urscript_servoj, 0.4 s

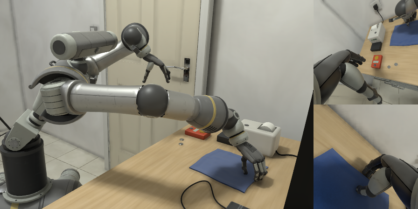R joints -39 143 57 68 66 -65 92, 867 -348 15, 2 -3 -100, 64 -77 3, 31, tips 13 17 104, 18 61 106, 3 61 105, -10 61 102, -23 63 92. L joints 155 26 -78 122 84 -101 95, 585 -3 260, 0 0 -100, -100 0 0, 81, tips 13 10 103, 18 -89 104, 3 -90 105, -11 -90 102, -24 -88 86. Torso joints 86. Camera 419 -1068 500, 15 94 -30, 99 -15 3
servoj([-0.6878, 2.4935, 1.0026, 1.1912, 1.1600, -1.1413, 1.6138]) # right
rq_move(158) # right
set_thumb([0.013, 0.017, 0.104]) # right
set_index([0.018, 0.061, 0.106]) # right
set_middle([0.003, 0.061, 0.105]) # right
set_ring([-0.010, 0.061, 0.102]) # right
set_little([-0.023, 0.063, 0.092]) # right
servoj([2.7083, 0.4508, -1.3668, 2.1371, 1.4709, -1.7647, 1.6571]) # left
rq_move(0) # left
set_thumb([0.013, 0.010, 0.103]) # left
set_index([0.018, -0.089, 0.104]) # left
set_middle([0.003, -0.090, 0.105]) # left
set_ring([-0.011, -0.090, 0.102]) # left
set_little([-0.024, -0.088, 0.086]) # left
set_torso([0.086])

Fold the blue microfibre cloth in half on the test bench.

servoj([-0.7042, 2.4990, 1.0023, 1.1804, 1.1552, -1.1299, 1.6190]) # right
rq_move(182) # right
set_thumb([0.013, 0.025, 0.103]) # right
set_index([0.018, 0.056, 0.105]) # right
set_middle([0.003, 0.059, 0.105]) # right
set_ring([-0.010, 0.055, 0.102]) # right
set_little([-0.023, 0.057, 0.092]) # right
servoj([2.7060, 0.4495, -1.3692, 2.1340, 1.4683, -1.7632, 1.6550]) # left
